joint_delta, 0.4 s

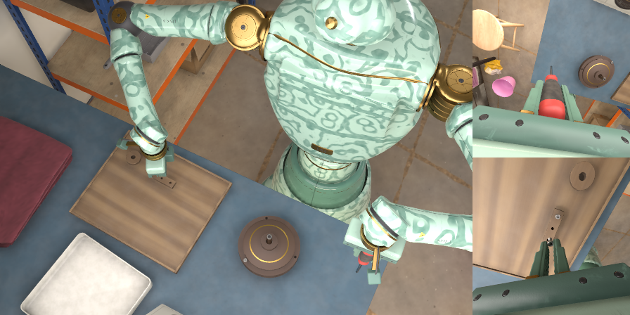R joints 57 82 -78 120 95 -83 -52, 338 -392 87, 0 0 -100, -89 -45 0, 10. L joints 94 42 -71 111 147 -136 -60, 432 185 322, 0 0 -100, 0 -100 0, 29. Torso joints 363. Base. Camera 855 114 1545, -39 -20 -90, -40 92 -4

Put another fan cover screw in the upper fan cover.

R555370508555551342789490 L500501500501500500500490 B500500500
